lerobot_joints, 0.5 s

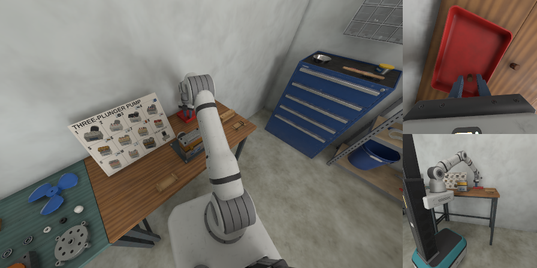R joints 4 55 68 0 57 36, 739 -45 829, 0 0 -100, -64 -77 0, 30. Torso joints 455. Base. Head -20 49. Camera -2 123 1484, 62 -23 -75, -35 -94 0
{"j1.pos": 3.8, "j2.pos": 55.0, "j3.pos": 68.3, "j4.pos": 0.1, "j5.pos": 56.7, "j6.pos": 36.2, "grip.pos": 28, "t1.pos": 455.0, "forward.pos": 0.0, "left.pos": 0.0, "turn_left.pos": 0.0, "pan.pos": -20.2, "tilt.pos": 48.8}

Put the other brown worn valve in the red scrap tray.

{"j1.pos": 9.3, "j2.pos": 47.7, "j3.pos": 75.0, "j4.pos": 0.1, "j5.pos": 57.2, "j6.pos": 17.8, "grip.pos": 28, "t1.pos": 454.9, "forward.pos": 0.0, "left.pos": 0.0, "turn_left.pos": 0.0, "pan.pos": -20.1, "tilt.pos": 48.8}
